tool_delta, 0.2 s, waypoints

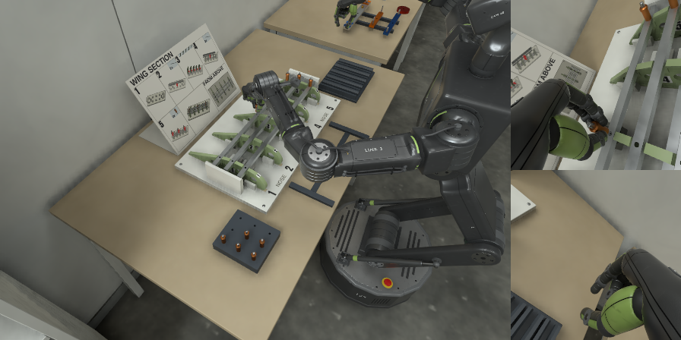R 365 701 1326, 0 100 -1, -90 0 44, 11, tips 15 28 125, 15 65 126, 7 43 74, -10 40 66, -22 39 60. L 11 787 907, -5 100 5, 26 6 -96, 4, tips 15 -39 124, 24 -56 125, 7 -59 124, -10 -43 56, -22 -42 51. Base. Camera 884, 0 78 62, 100 0 0

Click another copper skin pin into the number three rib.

R500500500500500500499t500500500i500500500m499501500r500500500l501500500 L501500506500500500496t502478491i497512495m499510496r500501500l501500500 B500500500
